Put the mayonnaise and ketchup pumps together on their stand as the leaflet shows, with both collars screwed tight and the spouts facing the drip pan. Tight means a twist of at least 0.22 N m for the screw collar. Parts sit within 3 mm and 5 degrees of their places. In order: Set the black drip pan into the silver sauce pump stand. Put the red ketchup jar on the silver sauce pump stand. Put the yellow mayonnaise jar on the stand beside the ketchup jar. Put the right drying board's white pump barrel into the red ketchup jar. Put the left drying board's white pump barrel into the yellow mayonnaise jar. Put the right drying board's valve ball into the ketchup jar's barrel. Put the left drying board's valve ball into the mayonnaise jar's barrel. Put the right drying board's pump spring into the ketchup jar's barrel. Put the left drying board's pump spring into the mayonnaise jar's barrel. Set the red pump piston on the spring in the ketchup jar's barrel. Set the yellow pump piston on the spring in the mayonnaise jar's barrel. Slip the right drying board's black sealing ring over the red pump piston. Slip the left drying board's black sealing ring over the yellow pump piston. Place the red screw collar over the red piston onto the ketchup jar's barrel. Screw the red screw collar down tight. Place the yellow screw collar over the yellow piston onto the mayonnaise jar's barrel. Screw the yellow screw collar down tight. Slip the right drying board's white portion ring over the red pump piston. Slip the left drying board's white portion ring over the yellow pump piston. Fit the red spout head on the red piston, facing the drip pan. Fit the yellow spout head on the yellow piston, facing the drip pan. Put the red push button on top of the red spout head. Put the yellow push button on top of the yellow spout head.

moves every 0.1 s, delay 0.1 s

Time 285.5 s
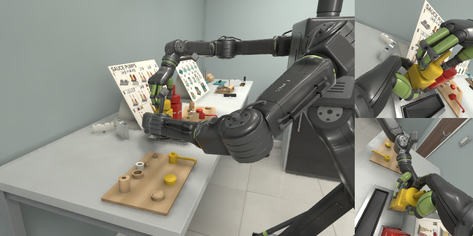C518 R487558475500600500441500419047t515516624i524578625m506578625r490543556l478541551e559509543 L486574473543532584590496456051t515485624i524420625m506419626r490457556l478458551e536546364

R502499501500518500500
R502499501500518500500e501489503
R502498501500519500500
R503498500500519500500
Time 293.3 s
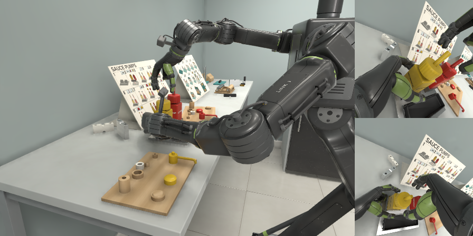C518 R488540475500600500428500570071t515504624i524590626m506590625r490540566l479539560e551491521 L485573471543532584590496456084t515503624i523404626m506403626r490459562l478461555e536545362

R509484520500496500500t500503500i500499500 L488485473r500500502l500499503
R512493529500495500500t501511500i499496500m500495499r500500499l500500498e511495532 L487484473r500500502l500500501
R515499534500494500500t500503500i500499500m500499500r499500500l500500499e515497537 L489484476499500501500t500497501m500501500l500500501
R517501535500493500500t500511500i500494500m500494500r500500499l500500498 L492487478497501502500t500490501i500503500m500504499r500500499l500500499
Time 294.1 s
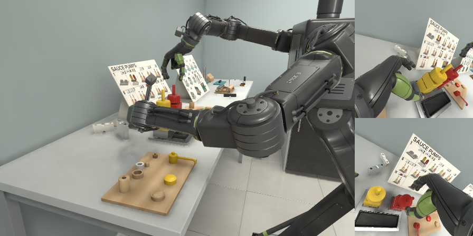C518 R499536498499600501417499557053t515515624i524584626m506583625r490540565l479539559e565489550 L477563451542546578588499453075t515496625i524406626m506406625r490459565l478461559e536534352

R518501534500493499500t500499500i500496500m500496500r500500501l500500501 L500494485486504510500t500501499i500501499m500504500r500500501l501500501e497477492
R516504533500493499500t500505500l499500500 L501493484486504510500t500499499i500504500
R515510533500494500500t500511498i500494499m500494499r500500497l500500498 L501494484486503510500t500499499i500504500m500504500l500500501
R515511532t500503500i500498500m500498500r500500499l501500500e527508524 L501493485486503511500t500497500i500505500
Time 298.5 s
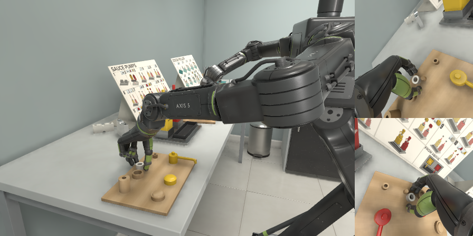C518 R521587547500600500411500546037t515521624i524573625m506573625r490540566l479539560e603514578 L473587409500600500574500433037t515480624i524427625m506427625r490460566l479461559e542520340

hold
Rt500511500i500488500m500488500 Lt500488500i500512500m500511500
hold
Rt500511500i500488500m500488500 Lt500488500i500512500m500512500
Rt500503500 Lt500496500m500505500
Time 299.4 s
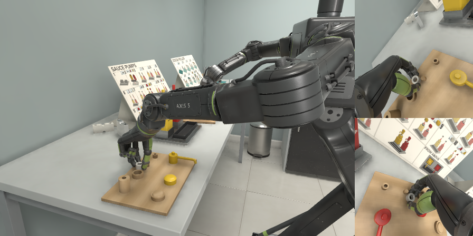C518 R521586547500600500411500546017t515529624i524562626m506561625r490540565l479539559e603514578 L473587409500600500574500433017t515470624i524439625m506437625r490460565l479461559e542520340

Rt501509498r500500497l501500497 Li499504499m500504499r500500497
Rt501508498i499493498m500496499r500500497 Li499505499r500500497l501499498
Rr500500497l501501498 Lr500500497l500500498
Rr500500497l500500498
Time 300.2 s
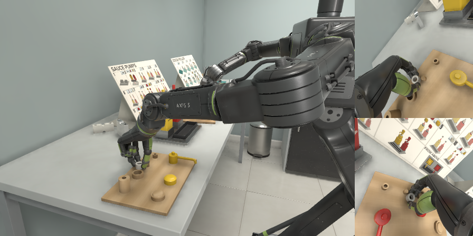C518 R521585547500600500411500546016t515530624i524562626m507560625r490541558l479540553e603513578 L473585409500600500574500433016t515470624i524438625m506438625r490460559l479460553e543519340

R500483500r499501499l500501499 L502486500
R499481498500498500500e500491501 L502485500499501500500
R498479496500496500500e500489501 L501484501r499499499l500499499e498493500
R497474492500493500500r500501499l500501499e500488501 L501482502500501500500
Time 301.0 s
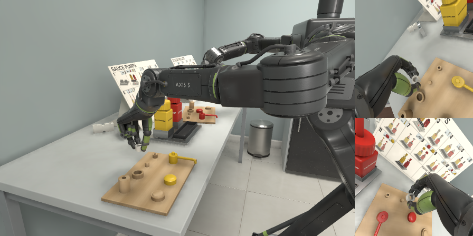C518 R516562539500600500403500525016t515530624i524562626m507560625r490542556l478541551e602504578 L473570410500600500570500429016t515470624i524438625m506438625r490458556l478459551e543514339

R489455479500483500500e489482495 L502471505500504500500
R488456478500483500500 L502471506500505500500
R487460475500483500500 L502472505500505499500
R485466473500483500500 L502470507500505500500
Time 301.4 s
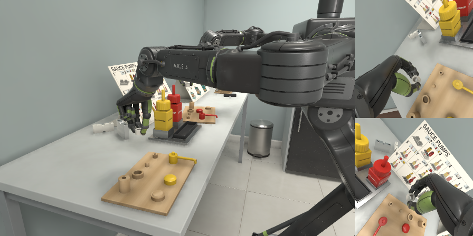C518 R511544529500600500400500500016t515530624i524562626m507560625r490542556l478541551e597496575 L474558413500600500566500424016t515470624i524438625m506438625r490458556l478459551e541511339

R485476473500483500500 L503472508500504500500
R484484472499483500500 L504473511500504500500
R484490471499483501500m499498500r500501499 L506475514500504500500
R485494472500484501500 L506477518500504500500
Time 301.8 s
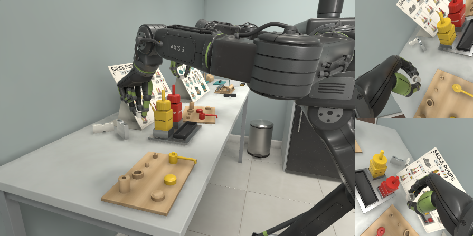C518 R503536516500600500403500474016t515530624i524562626m507560625r490542556l478541551e587494570 L475546417500600500561500421016t515470624i524438625m506438625r490458556l478459551e539508342

R488496475500487500500e480497487 L506480520500504500500
R491498478500491500500 L506482521500504500500
R494502480 L506484520500504500500
R496505482 L506487517500503500500
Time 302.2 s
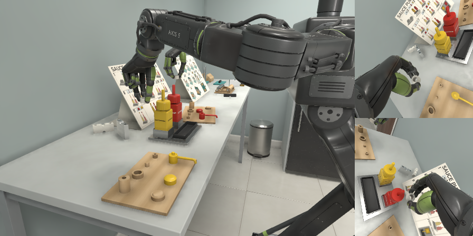C518 R498536506500600500408500461016t515530624i524562626m506560625r490543556l478541551e579493565 L477539426500600500556500417016t515470624i524438625m506438625r490458556l478459551e534506346

R497504485 L504489512500502500500
R498502490 L503493507
hold
hold
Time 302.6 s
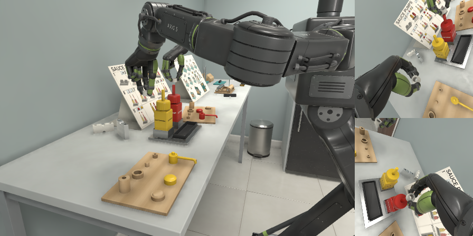C518 R497538502500600500408500461016t515530624i524562626m506560625r490543556l478541551e576494562 L478536429500600500554500416016t515470624i524438625m506438625r490458556l478459551e533505348

hold
hold
Lt500493499r500499500
hold
R502499501
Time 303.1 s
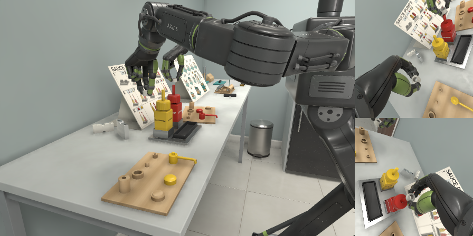C518 R497538502500600500408500461016t515530624i524562626m506560625r490543556l478541551e576494562 L478536429500600500554500416017t515470624i524439625m506438625r490457556l478459551e533505348

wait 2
R501499501
hold
R500502501
R500504501
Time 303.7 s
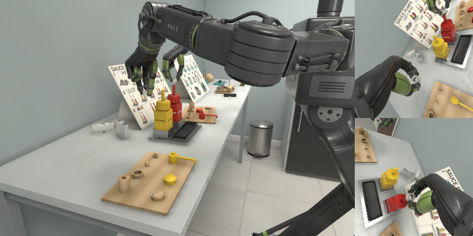C518 R497538502500600500408500461016t515530624i524562626m506560625r490543556l478541551e576494563 L478536429500600500554500416017t515470624i524439625m506438625r490457556l478459551e533505348

R500505501
R500505501
hold
hold
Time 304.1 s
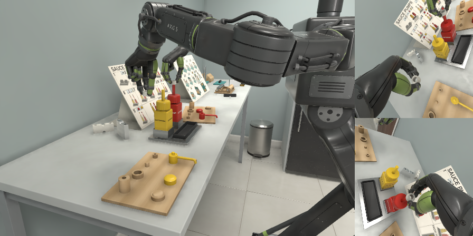C518 R496540502500600500408500461016t515530624i524562626m506560625r490543556l478541551e576495563 L478536429500600500554500416017t515470624i524439625m506438625r490457556l478459551e533505348

hold
R502500500
R503502501
R502503501
R501503500
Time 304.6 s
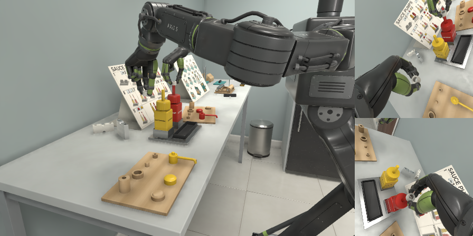C518 R496541503500600500408500461016t515530624i524562626m506560625r490543556l478541551e576495563 L478536429500600500554500416017t515470624i524439625m506438625r490457556l478459551e533505348

R501503500
R502504500
R502507500
R502510500
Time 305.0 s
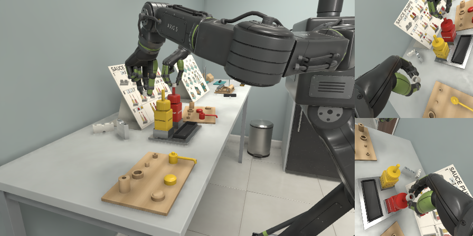C518 R496544502500600500408500461016t515530624i524562626m506560625r490543556l478541551e576497563 L478536429500600500554500416017t515470624i524439625m506438625r490457556l478459551e533505348

R502512501
R502511502e500503500
R502509501
R501507500
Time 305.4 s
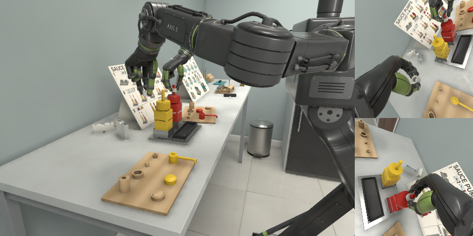C518 R497549503500600500408500461016t515530624i524562626m506560625r490543556l478541551e576498563 L478537429500600500554500416017t515470624i524439625m506438625r490457556l478459551e533506348

R501506500
R501505501
L501499501
R501500501
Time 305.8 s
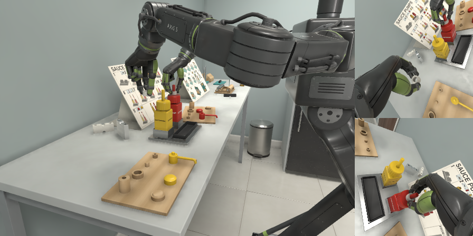C518 R496551503500600500408500461016t515530624i524562626m506559625r490543556l478541551e576499563 L478536429500600500554500416017t515470624i524439625m506438625r490457556l478459551e533506348

hold
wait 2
R502499499
R502500499
R501501499
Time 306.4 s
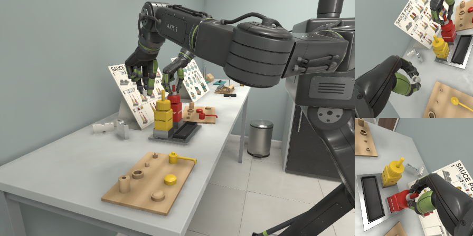C518 R497551502500600500408500461016t515530624i524562626m506559625r490543556l478541551e576500563 L478536429500600500554500416017t515470624i524439625m506438625r490457556l478459551e533506349

hold
hold
R502499500
hold
hold
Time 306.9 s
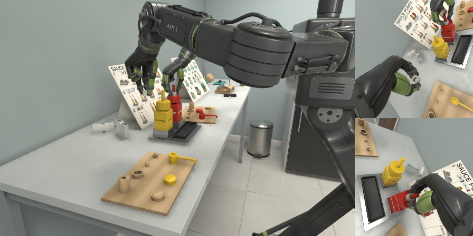C518 R497552502500600500408500461016t515530624i524562626m506559625r490543556l478541551e576500563 L478536429500600500554500416017t515470624i524439625m506438625r490457556l478459551e533506349

Rt500506498i499494498m501500499
Rt500502500i500498500m501500500
Rt500499500i500501500m500501500
Rt501497500i500504500m499503500
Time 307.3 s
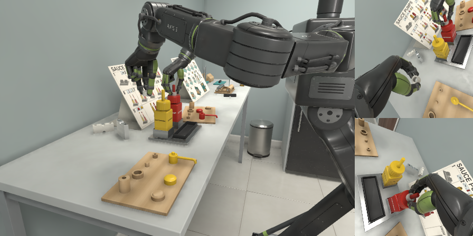C518 R497552502500600500408500461016t514530624i524562626m506560625r490543556l478541551e576500563 L478536429500600500554500416017t515470624i524439625m506438625r490457556l478459551e533506349

Rt501495500i500505500m499505500
Rt501486500i499514499m500516500r500498504l500500503
Rt500490500i499511499r500499503l500499503
Ri499508500r500498507l501498506
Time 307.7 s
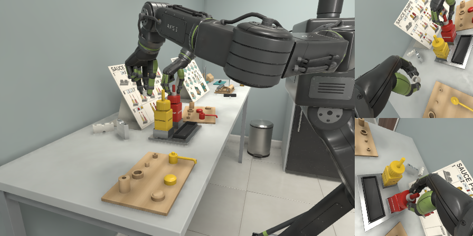C518 R497552502500600500408500461035t515521624i524572625m506570625r490542557l478541552e576500563 L478536429500600500554500416017t515470624i524439625m506438625r490457556l478459551e533506349

Ri500502500m500503500r500499504l500499504
Rl500500503
Rr500500502l500500502
Rr500500502
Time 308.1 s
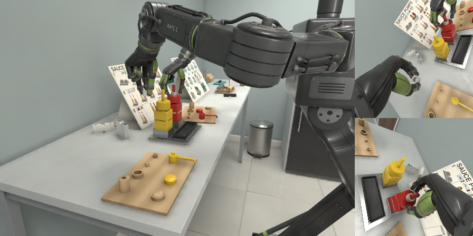C518 R497552502500600500408500461044t515517624i524576625m506576625r490540564l478540558e576500563 L478536429500600500554500416017t515470624i524439625m506438625r490457556l478459551e533506349

Rr500500502
Rr500500502l500500501
Rr500500502
R501498500l501499501
R501493500
R501486500
R501479500
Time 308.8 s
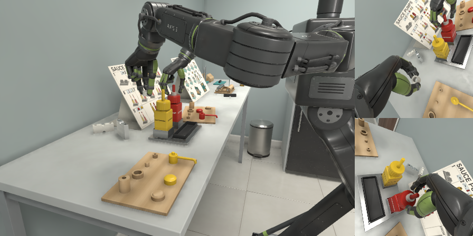C518 R496551502500600500408500461044t515517624i524576625m506576625r490540566l479539559e576499563 L478536429500600500554500416017t515470624i524439625m506438625r490457556l478459551e533506349

R502475501
R503473502
R505474503500498500500
R510483508500494500500e510494507
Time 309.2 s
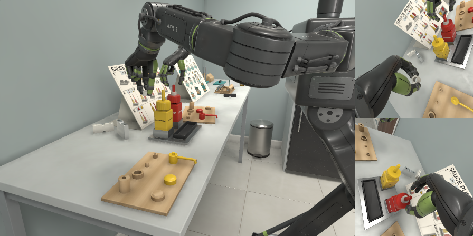C518 R497540502500600500408500461044t515517624i524576625m506576625r490540566l479539559e577495563 L478536429500600500554500416017t515470624i524439625m506438625r490457556l478459551e533506349

R517494514500489500500t500499500i500501500m500501500e516500513
R523500519500485500500 Lt501492498i500504499
R526502522499484500500 L502499502
R527506522499483500500 L503499507
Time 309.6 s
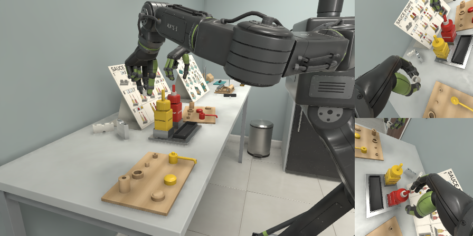C518 R504537508500600500416500445045t515517624i524577625m506577625r490540566l479539559e586496570 L478536429500600500554500416016t515470624i524439625m506438625r490457556l478459551e533505348

R526506521500483500500t500499500i500501500m500501500 L504498515
R525511519500483499500 L506498524
R524515518500483499500 L507498530
R522518516500483500500 L507498533
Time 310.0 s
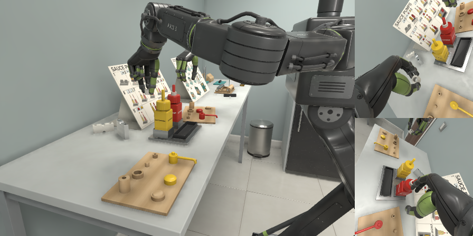C518 R515542517500600500432500426047t515516624i524578625m506578625r490540566l479539559e595502575 L479536436500600500554500416016t515470624i524439625m506438625r490457556l478459551e529505354

R521519514500483500500t500499500i500501500m500501500 L508498535
R520521513500483500500 L508497534e487495524
R519522513500483500500e509510503 L507497533e488494524
R518523512500483500500e507508502 L507497533e489496525
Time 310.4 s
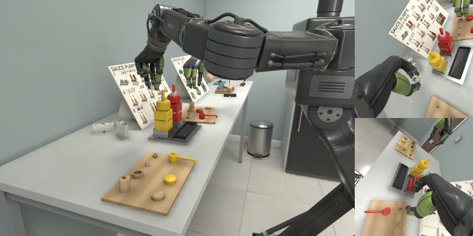C518 R523551523500600499453499412048t515515624i524579625m506579625r490540566l479539559e601507578 L482536451500600500554500416016t515470624i524439625m506438625r490457556l478459551e523503364

R516523510500484500500 L507498533e489498526
R513525508500488499500 L507500529e491499524
R509525505500493500500 L507500526e493498521
R506528501501496500500 L507503522
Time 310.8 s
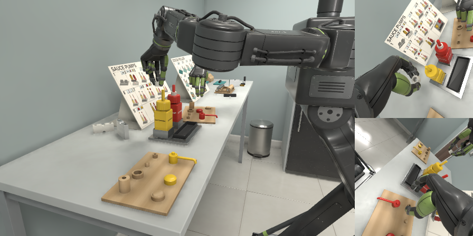C518 R529561527500600499472499404049t515515624i524579625m506579625r490540566l479539559e603511578 L485536465500600500554500416016t515470624i524439625m506438625r490457556l478459551e519502374

R502527499 L506502520
R500523499 L505504516
R501516499 L505504512
R501507499 L504501507
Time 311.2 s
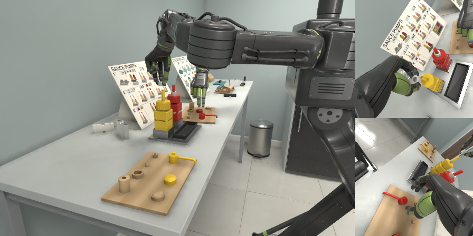C518 R530573528500600500474500403049t515515624i524579625m506579625r490540566l479539559e603515578 L487537473500600500554500416016t515470624i524439625m506438625r490457556l478459551e518503380

hold
hold
R501499499 L501499498
hold
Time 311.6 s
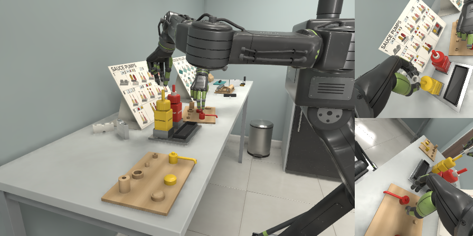C518 R530574528500600500474500403049t515515624i524579625m506579625r490540566l479539559e603515578 L487538475500600500554500416016t515470624i524439625m506438625r490457556l478459551e518503381

hold
R500499498
L501500498
hold
L501499498t502492498i499504499
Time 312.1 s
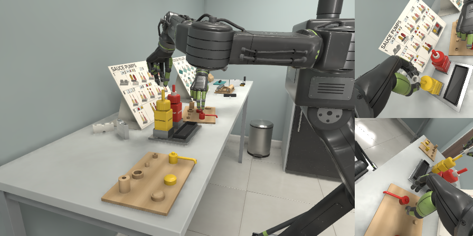C518 R530574528500600500474500403049t515515624i524579625m506579625r490540566l479539559e603516577 L487538474500600500554500416016t515470624i524439625m506438625r490457556l478459551e518503380

hold
hold
R501504499 L501500499
R501510499i500499500m500499500 L501502499
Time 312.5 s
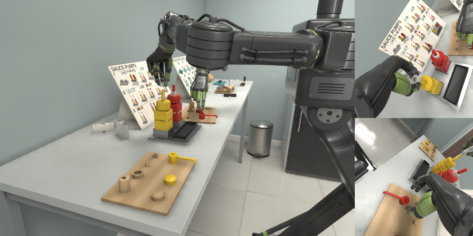C518 R530575528500600500474500403049t515515624i524579625m506579625r490540566l479539559e603516577 L487538474500600500554500416016t516469624i524438626m506438625r490457556l478459551e518503380

R500514500 L501503500
R500515500 L501503500
R501515499 L501502500
R501514498e497503498 L501502500
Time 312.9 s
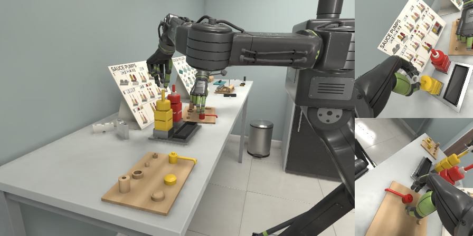C518 R530581528500600500474500403048t515515624i524578625m506578625r490540566l479539559e602519577 L487540475500600500554500416016t516469624i524438626m506438625r490457556l478459551e518504381

R501511498 L501502500
R501509499 L501502499
R501506500 L501502499
hold
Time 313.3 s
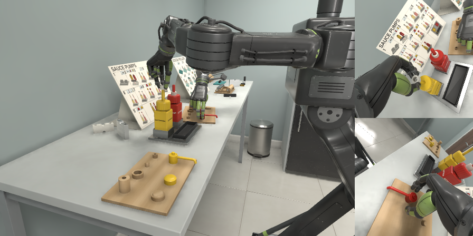C518 R530586528500600500474500403048t515515624i524578625m506578625r490540566l479539559e602520576 L487541475500600500554500416016t516469624i524438626m506438625r490457556l478459551e518504381

hold
hold
Rt500512500i500488500m500488500
hold
Rt500511500i500488500m500488500
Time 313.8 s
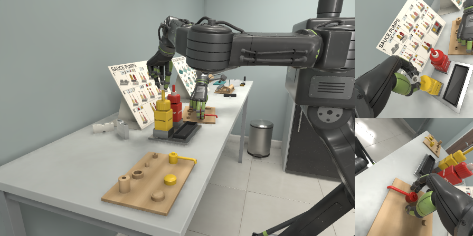C518 R530586528500600500474500403032t515523624i524569625m506569626r490540566l479539559e602520576 L487541475500600500554500416016t516469624i524438626m506438625r490457556l478459551e518504381

Rt500510500i500488500m500488500 Lt500492498
Rt500510500i500492500m500495500
Rt501500499i500499499m500499499
Rt502510497i498497498m500497497r500500499l500500499
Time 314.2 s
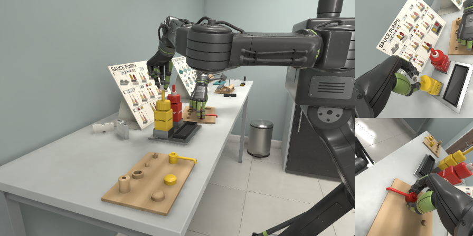C518 R530586528500600500474500403022t514527625i525563626m506563626r490540566l479539559e602520576 L487541475500600500554500416016t516469624i524438626m506438625r490457556l478459551e518504381

Rt503519493i498492496m500492495r500500497l500500497
Rt503526491i498488496m500489495
Rt502524492r500500497
R501498499t502524492i498486496m500489496r500500497l501501497
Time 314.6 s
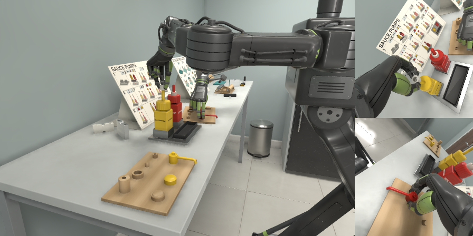C518 R530586528500600500474500403020t515529624i524564625m506563624r490540563l479539557e602520576 L487541475500600500554500416016t516469624i524438626m506438625r490457556l478459551e517504381

hold
Rr500500497
Ri497487496r500500497l500500498
hold
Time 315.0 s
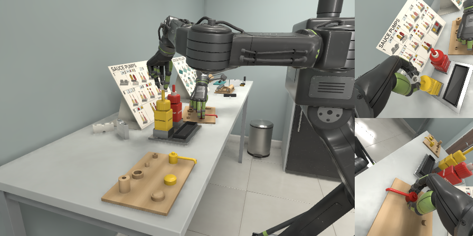C518 R530586528500600500474500403020t514528624i525563625m507563625r490540560l479540554e602520576 L487541475500600500554500416016t516469624i524438626m506438625r490457556l478459551e518504381

L501500499
Rt504524492r500501498l500501499 L501503499
L502505499
L501505498
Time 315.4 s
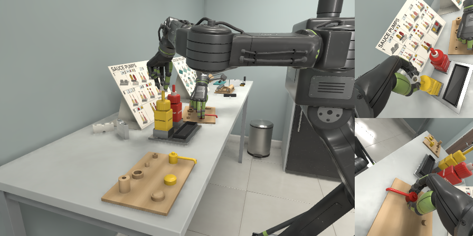C518 R530586528500600500474500403020t515528624i524563626m507563625r490541558l479540552e602520576 L487542475500600500554500416016t516469624i524438626m506438625r490457556l478459551e517504381

Rr499501499l500501499 L501506498
L502509499
L502511499
Rm499489496r500501499 L501512499
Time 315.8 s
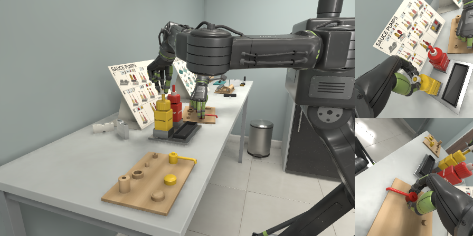C518 R530586528500600500474500403020t515528624i524563626m507562625r490542557l478541551e602520576 L488546475500600500554500416016t516469624i524438626m506438625r490457556l478459551e518507380

L500511499
L501509499
L501507499
L501506499
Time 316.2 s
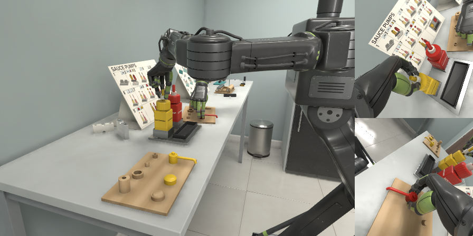C518 R530586528500600500474500403020t515528624i524563626m506562625r490542556l478541551e602520576 L488551475500600500554500416016t516469624i524438626m506438625r490457556l478459551e518509380

L501504499
hold
hold
Lt500494499i499503499m500502500
Lt500498500i500501500m500501500
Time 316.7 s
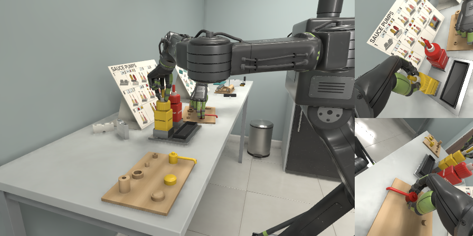C518 R530586528500600500474500403020t515528624i524563626m506562625r490542556l478541551e602520576 L488552475500600500554500416017t515470625i524438626m506437625r490457556l478459551e518510380

Lt500501500i500499500m500499500
Lt500503500i500497500m500497500
Lt500505500i500495500m500495500
Lt500514500i500484500m500485500r500501502l500500503
Lt500511500i500487500m500489500r500502506l500501503
Lt500507500i499492500r500501504l501502506
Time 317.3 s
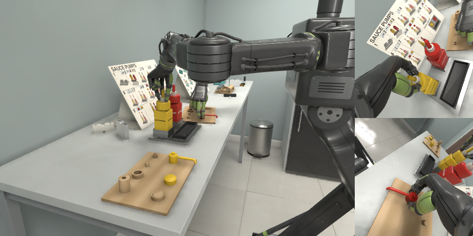C518 R530586528500600500474500403020t515528624i524563626m506562625r490542556l478541551e602520576 L488552475500600500554500416036t515479625i524428626m506427625r490458557l478459552e518510380

Ll500501504
Lr500502503l500500503
Lr500502504l500500502
hold
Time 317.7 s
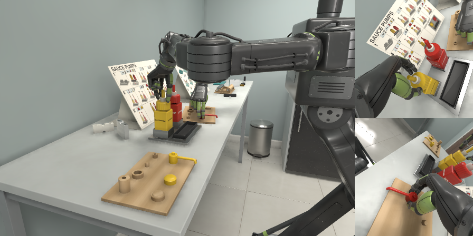C518 R530586528500600500474500403020t515528624i524563626m506562625r490542556l478541551e602520576 L488552475500600500554500416044t515483625i523424626m506424625r490459561l478460557e518510380

Lr500500502
Lr500499501l501500501
Lr500499501
R500498499 L501498499
R501493499 L501493499r500500501l500501501
R501487499 L501486499
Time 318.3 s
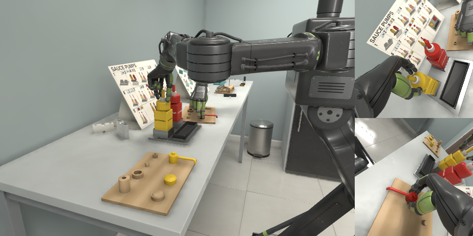C518 R530585528500600500474500403020t515528624i524563626m506562625r490542556l478541551e602519576 L488552475500600500554500416044t515483625i523424626m506424625r490460566l479460559e518509380

R500483499 L501478499
R500481498 L501473498
R499480498 L501472497
R497480498500501500500 L501475493500501500500e501487497
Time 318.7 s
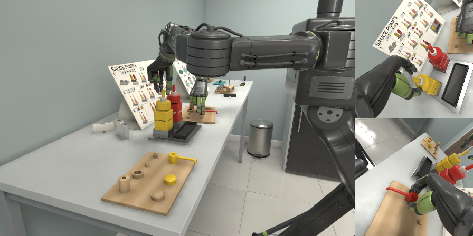C518 R530579528500600500474500403020t515528624i524563626m506562625r490542556l478541551e602517577 L488543475500600500554500416044t515483625i523424626m506424625r490460566l479461560e518505380

R495475497500502500500e496496499 L503485481500506500500e504492485
R494471495500503500500e493489499 L505494469500510500500t500501500i500499500m500499500
R492468493500503499500 L507500459500513500500
R490465493500503500500 L508501453500515500500m500499500
